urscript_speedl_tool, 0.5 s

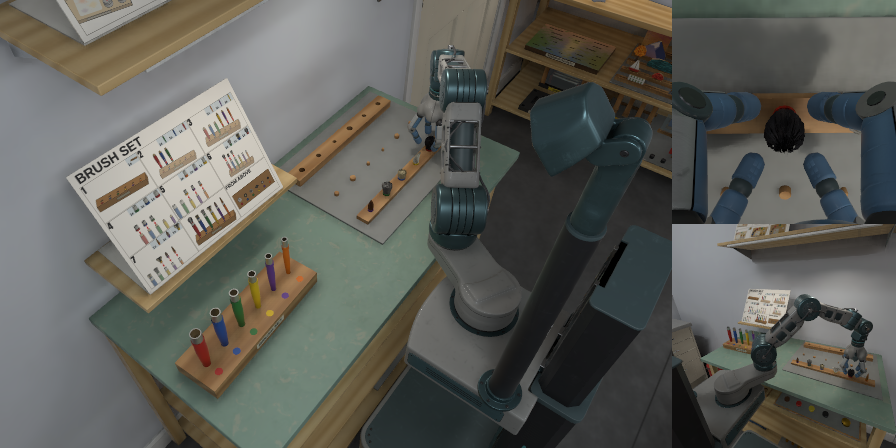R 289 1117 1301, -1 100 0, -99 -1 -13, 58, tips 0 -39 157, 39 0 157, 0 39 157, -38 0 157. Base. Camera 1184, 0 76 65, 100 0 0

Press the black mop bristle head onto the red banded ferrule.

speedl(in_tool([0.000, -0.002, 0.020, 0.00, 0.00, 0.00]), a=5)
rq_move(163)
set_thumb([0.000, 0.000, 0.000])
set_index([0.000, 0.000, 0.000])
set_middle([0.000, 0.000, 0.000])
set_ring([0.000, 0.000, 0.000])
set_base([0.000, 0.000, 0.000])
